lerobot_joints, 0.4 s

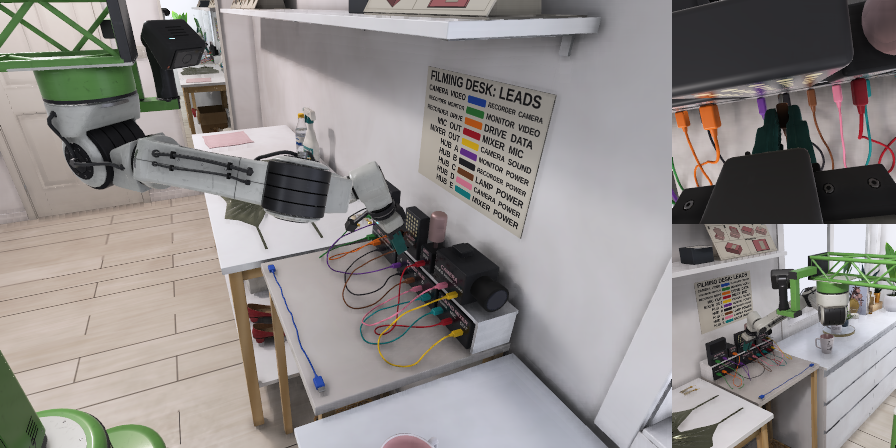R joints 46 89 -115 105 56 -57 74, 940 -12 928, 42 1 -91, 1 -100 0, 11. Torso joints 461. Base. Camera 473 -799 1492, 30 82 -48, 94 -35 -1
{"j1.pos": 45.6, "j2.pos": 89.1, "j3.pos": -114.7, "j4.pos": 105.4, "j5.pos": 55.7, "j6.pos": -56.6, "j7.pos": 74.0, "grip.pos": 12, "t1.pos": 461.2, "forward.pos": 0.0, "left.pos": 0.0, "turn_left.pos": 0.0}

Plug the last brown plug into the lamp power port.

{"j1.pos": 45.0, "j2.pos": 89.0, "j3.pos": -114.5, "j4.pos": 104.1, "j5.pos": 56.4, "j6.pos": -56.4, "j7.pos": 73.2, "grip.pos": 0, "t1.pos": 461.2, "forward.pos": 0.1, "left.pos": 0.0, "turn_left.pos": 0.0}
